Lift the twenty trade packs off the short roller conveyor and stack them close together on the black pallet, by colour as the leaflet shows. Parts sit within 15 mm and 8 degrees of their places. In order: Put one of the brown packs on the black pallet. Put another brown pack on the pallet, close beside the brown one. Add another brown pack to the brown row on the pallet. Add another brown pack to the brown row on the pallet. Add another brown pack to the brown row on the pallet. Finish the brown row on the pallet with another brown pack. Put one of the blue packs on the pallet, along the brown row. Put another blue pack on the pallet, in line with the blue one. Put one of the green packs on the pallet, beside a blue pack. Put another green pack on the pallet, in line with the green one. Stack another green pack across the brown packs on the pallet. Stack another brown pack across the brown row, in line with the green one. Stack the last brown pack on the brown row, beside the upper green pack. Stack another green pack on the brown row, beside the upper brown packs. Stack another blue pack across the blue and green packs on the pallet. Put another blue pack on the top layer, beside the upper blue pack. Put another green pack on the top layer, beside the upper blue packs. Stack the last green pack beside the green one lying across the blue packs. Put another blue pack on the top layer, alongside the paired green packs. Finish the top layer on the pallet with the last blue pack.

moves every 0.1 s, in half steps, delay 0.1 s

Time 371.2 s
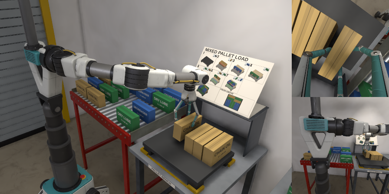C527 R558682526501600498434502575077t500460703i541523699m459523700e488590473

hold
hold
hold
R494492501
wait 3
R496506497504500501500
R497518495506502499500
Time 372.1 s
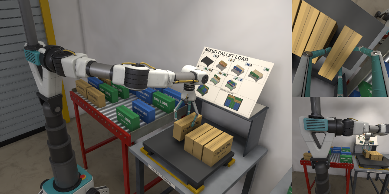C527 R557682526501600498434502575077t500460703i541523699m459523700e488590473

R497532493506502499500
R495536495
R496530497
R496522501
R496510501
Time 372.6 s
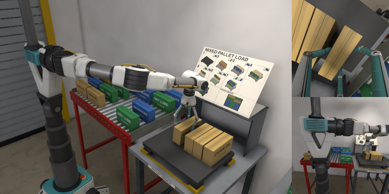C527 R558690526501600501435500576077t500460703i541523699m459523700e488592472

hold
hold
Rt500501500i512507500m488507500
Rt500499500i517510500m483510500
Rt500499500i517509499m483509499
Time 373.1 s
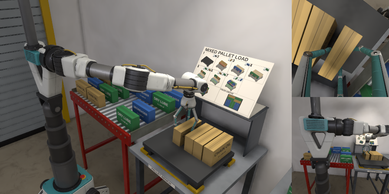C527 R557691526501600501435500576084t500460703i545527699m454526700e488592473

Rt500499500i517509498m483509498
R496498499i511506499m489507499
Ri507504500m493505500
Ri503502501m496503501
Ri503502502m496503501
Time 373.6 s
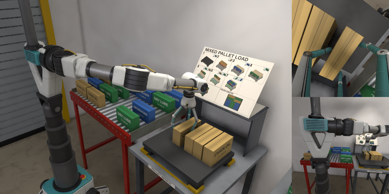C527 R557691526501600501435500576121t500459703i568539699m430540700e488592473

Ri503502501m496503500
Ri504503501m495503500
Ri506503500m495503500
Ri506503500
Ri504502500
hold
R493488503493500494500
R493482503482500486500
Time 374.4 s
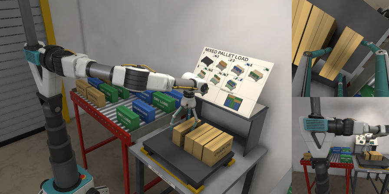C527 R557691526501600501435500576131t500459703i576544700m424544700e488592473

R491476506474500478500
R492476507470500475500
R492482507469500473500
R493490505467500473500
R493496505465500472500
